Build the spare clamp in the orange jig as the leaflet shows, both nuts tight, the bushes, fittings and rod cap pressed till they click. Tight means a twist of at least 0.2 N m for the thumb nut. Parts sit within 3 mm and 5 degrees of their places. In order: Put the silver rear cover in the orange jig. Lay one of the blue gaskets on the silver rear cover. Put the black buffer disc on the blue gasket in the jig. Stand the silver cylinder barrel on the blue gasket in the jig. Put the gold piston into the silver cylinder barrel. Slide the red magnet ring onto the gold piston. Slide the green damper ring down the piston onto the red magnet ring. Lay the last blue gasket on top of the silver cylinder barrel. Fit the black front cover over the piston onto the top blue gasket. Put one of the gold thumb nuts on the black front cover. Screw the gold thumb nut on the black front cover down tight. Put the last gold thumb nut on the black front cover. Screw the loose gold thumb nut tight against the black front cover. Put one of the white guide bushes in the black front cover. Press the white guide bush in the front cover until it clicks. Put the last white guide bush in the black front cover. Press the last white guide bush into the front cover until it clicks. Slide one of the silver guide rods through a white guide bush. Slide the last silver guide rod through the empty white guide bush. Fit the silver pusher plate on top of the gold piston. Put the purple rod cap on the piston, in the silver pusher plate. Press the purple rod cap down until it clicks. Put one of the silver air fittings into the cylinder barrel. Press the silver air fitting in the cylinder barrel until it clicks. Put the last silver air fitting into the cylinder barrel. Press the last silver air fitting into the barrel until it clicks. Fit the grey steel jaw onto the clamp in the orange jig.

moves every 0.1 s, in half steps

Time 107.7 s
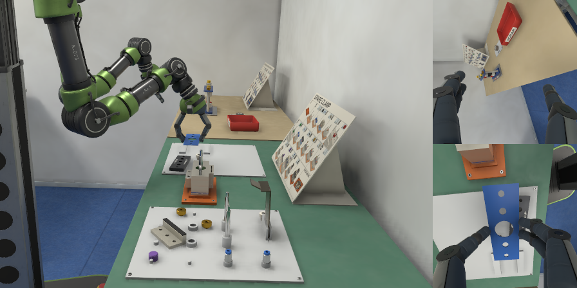C517 R482598574499600501400499501046t500467645i512530646m488530646e410569513 L449571698556550566468587462126t500575645i512426647m488426647e374571610

R522454364
R522456364
R522456364
R524460362
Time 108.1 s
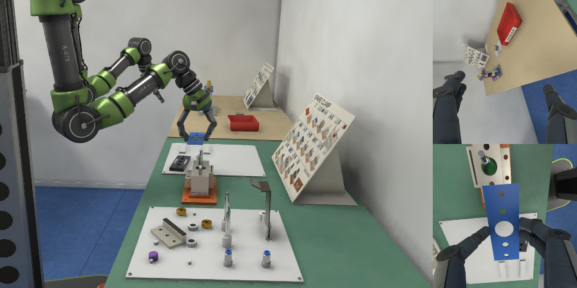C517 R486591552499600501400499501046t500467645i512530646m488530646e406571506 L449571698556550566468587462126t500575645i512426647m488426647e374571610

R524468362
R520492374
R516524399
R510550433
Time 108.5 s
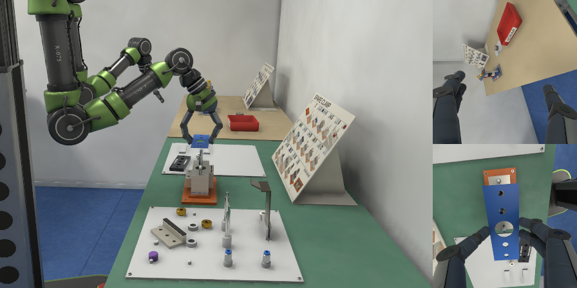C517 R490587533499600501400499501046t500467645i512530646m488530646e402571502 L449571698556550566468587462126t500575645i512426647m488426647e374571610

R504562465
R499552486
R497532496
R498514498
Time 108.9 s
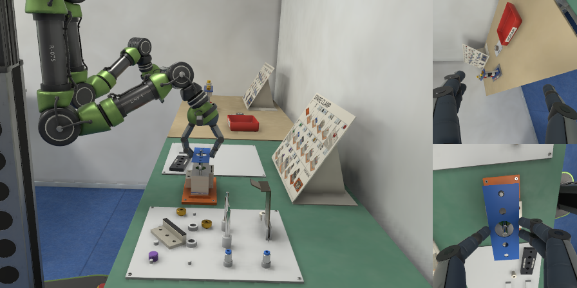C517 R491597527499600500400499501046t500467645i512530646m488530646e398571500 L449571698556550566468587462126t500575645i512426647m488426647e374571610

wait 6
R498500500
hold
hold
hold
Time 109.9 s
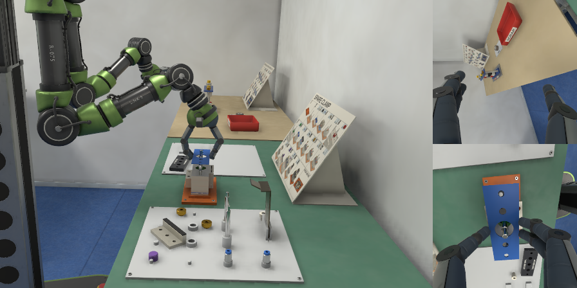C517 R491598527499600500400499501046t500467645i512530646m488530646e397571500 L449571698556550566468587462126t500575645i512426647m488426647e374571610

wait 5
R498502500500498500500
R498506500502496502500
hold
R498504500
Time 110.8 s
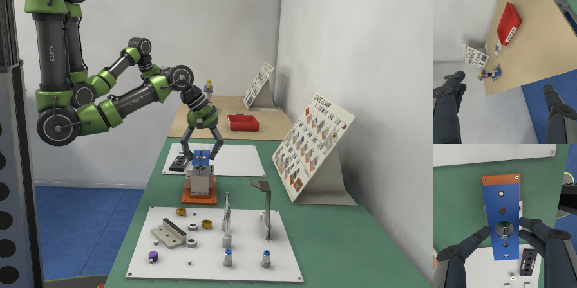C517 R491598528498600501400498499046t500467645i512530646m488530646e397571500 L449571698556550566468587462126t500575645i512426647m488426647e374571610

R498504500500498500500
R498506500
R498510498
R500510498
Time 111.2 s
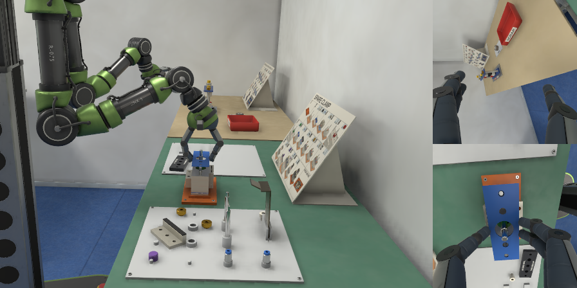C517 R491600528498600500400498498046t500467645i512530646m488530646e397571500 L449571698556550566468587462126t500575645i512426647m488426647e374571610

hold
hold
hold
hold
R498510498
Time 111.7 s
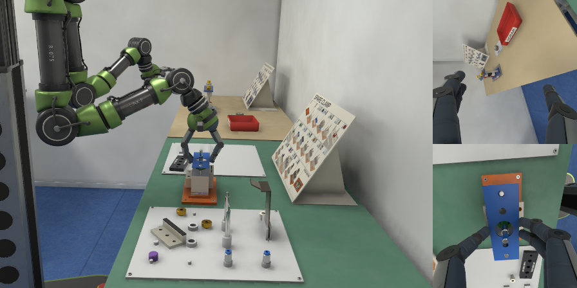C517 R491600528498600501400498498046t500467645i512530646m488530646e397571500 L449571698556550566468587462126t500575645i512426647m488426647e374571610

R498520498
R498526498
R498524500
hold
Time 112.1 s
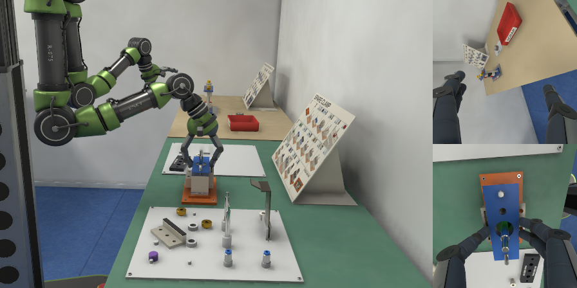C517 R491604528498600501400498498046t500467645i512530646m488530646e396571500 L449571698556550566468587462126t500575645i512426647m488426647e374571610

hold
R498502498
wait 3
Rt500504499i500497499m500496499
Rt500501500i500499500m500499500
Rt500498500i500502500m500502500
Rt500497500i500503500m500503500
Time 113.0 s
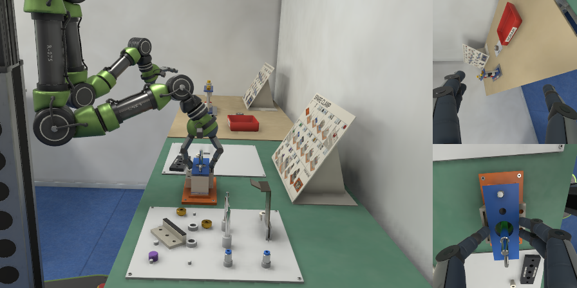C517 R491605528498600501400498498048t500466645i512531646m488531647e395571499 L449571698556550566468587462126t500575645i512426647m488426647e374571610

Rt500496500i500504500m500504500
Rt500496500i500505500m500506500
hold
Ri500503500
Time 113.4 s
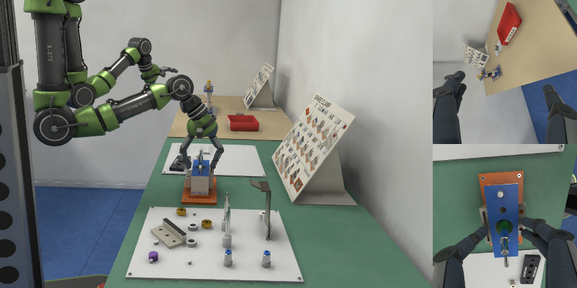C517 R491605528498600501400498498057t500462645i512536646m488536647e395571499 L449571698556550566468587462126t500575645i512426647m488426647e374571610

hold
Rt500500501
R500498500
hold
R498486498
R498464498500500498500
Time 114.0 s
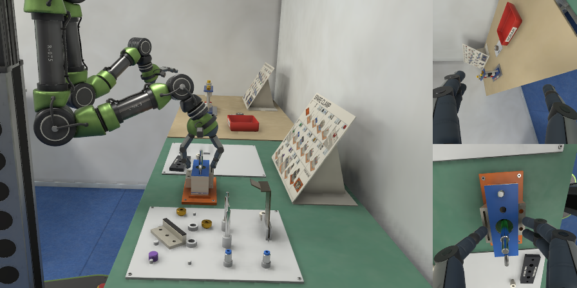C517 R491604528498600501400498498058t500462646i512537646m488537646e395571500 L449571698556550566468587462126t500575645i512426647m488426647e374571610

R498442498
R498426500
R498424500500500498500
R498430500
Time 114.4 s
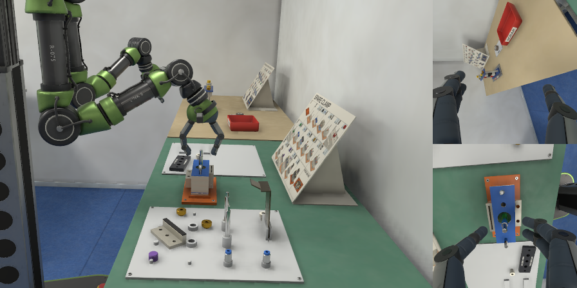C517 R491593528500600500400500498058t500462646i512537646m488537646e398571500 L449571698556550566468587462126t500575645i512426647m488426647e374571610

R498446498
hold
hold
R498494498
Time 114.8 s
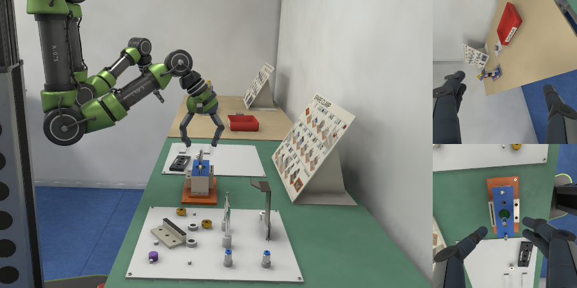C517 R491588528500600500400500498058t500462646i512537646m488537646e400571501 L449571698556550566468587462126t500575645i512426647m488426647e374571610

hold
hold
hold
R492508522500502498500t500498500i500502500m500502500
R484520546500504498500
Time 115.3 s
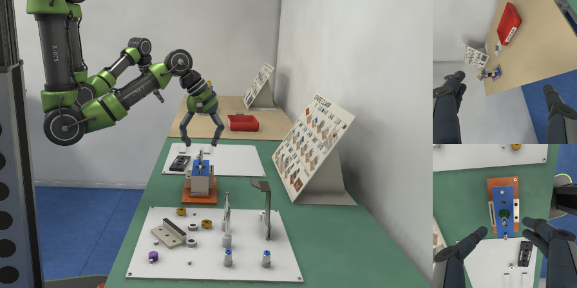C517 R491588528500600500400500499059t500461646i512537646m488537646e401571501 L449571698556550566468587462126t500575645i512426647m488426647e374571610

R472532578500506500500
R463540598500508500500
R458546613500508500500
R457548620500508500500
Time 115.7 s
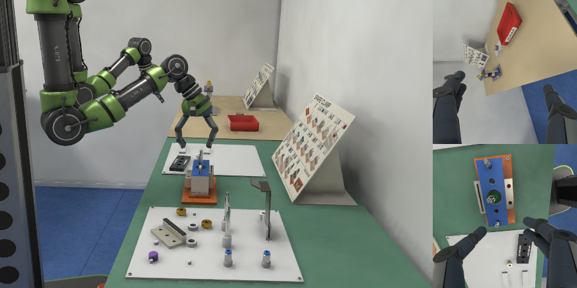C517 R486594542500600500400500502062t500460646i512539646m488539646e400571501 L449571698556550566468587462126t500575645i512426647m488426647e374571610

R457548622502508500500
R457550620502510500500
R457550620502510500500
R457552620502510500500
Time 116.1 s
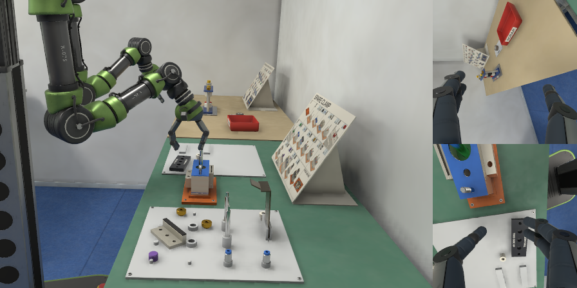C517 R479602562500600500400500508062t500460646i512539646m488539646e403571505 L449571698556550566468587462126t500575645i512426647m488426647e374571610

R458556615502508500500
R461560607500508500500
R470560579
R480554548
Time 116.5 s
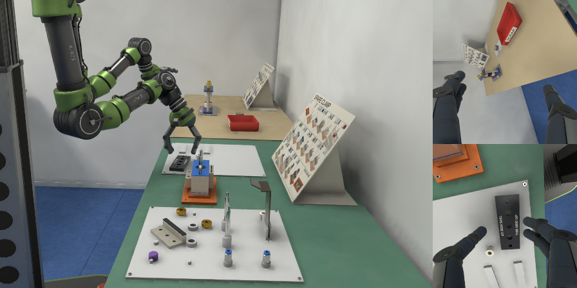C517 R473612580500600499401500512062t500460646i512539646m488539646e407570512 L449571698556550566468587462126t500575645i512426647m488426647e374571610

R491538520
hold
R498506500
hold
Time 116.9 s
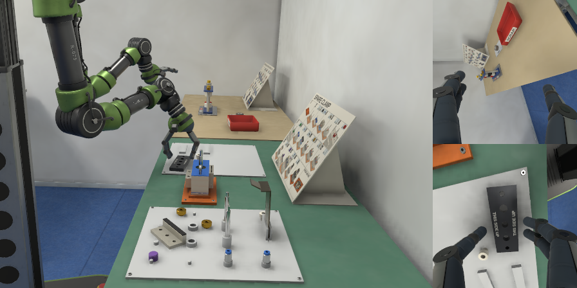C517 R472616583500600499401500513062t500460646i512539646m488539646e408570513 L449571698556550566468587462126t500575645i512426647m488426647e374571610

hold
hold
hold
R500514498
R500526498
